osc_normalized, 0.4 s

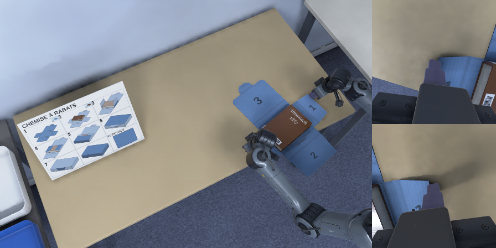R 610 -125 26, 26 10 -96, 16 -99 -5, 0. L 544 269 24, 28 0 -96, 17 -98 5, 0. Base. Camera 157 794 1520, 37 -21 -90, -49 -87 0

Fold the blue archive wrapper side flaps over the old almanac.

[-0.006, 0.003, 0.005, 0.000, 0.000, 0.000, 1.00, -0.002, -0.001, 0.004, 0.000, 0.000, 0.000, 1.00, 0.000, 0.000, 0.000]
